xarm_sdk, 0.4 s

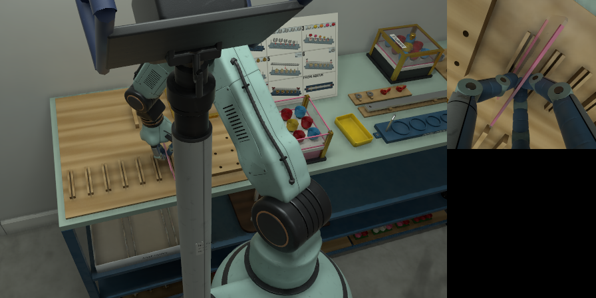R 410 160 70, 0 -17 -98, 2 98 -17, 0, tips 0 -13 145, 5 1 147, -5 1 147. Base. Camera -389 317 1030, 60 -26 -75, -32 -94 7
arm.set_servo_cartesian([410.0, 159.7, 70.3, -170.0, 0.1, 179.1])
arm.set_gripper_position(1)
arm.move_thumb(0.0, -13.2, 145.4)
arm.move_index(5.5, 1.4, 146.7)
arm.move_middle(-5.3, 1.3, 146.8)
base.move(0.0, 0.0, 0.0)

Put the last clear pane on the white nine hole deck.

arm.set_servo_cartesian([409.8, 145.9, 102.7, -171.9, -0.8, 179.2])
arm.set_gripper_position(6)
arm.move_thumb(0.0, -5.0, 141.2)
arm.move_index(-8.5, -4.6, 137.8)
arm.move_middle(8.7, -4.7, 137.8)
base.move(0.0, -0.1, 0.0)
